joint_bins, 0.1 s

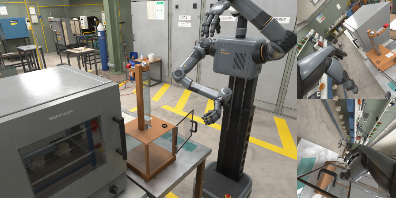R joints 47 27 -100 111 -21 -95 39, 441 17 1063, 65 -55 -52, 63 77 -3, 36, tips 17 21 123, 26 73 124, 6 73 124, -15 73 121. L joints 99 48 -40 93 73 -112 58, 568 83 1595, 0 0 -100, -100 0 0, 96, tips 17 13 122, 29 -106 124, 6 -107 125, -18 -107 121. Torso joints 879. Camera 1485 592 1725, -64 -65 -41, -70 71 -3

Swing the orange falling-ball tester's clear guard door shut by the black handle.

124 125 121 115 120 125 134 94 128 128 128 128 128 128 128 128 128 128 128 128 128 128 128 128 128 128 128 255 128 128 128 128 128 128 128 128 128 128 128 128 129
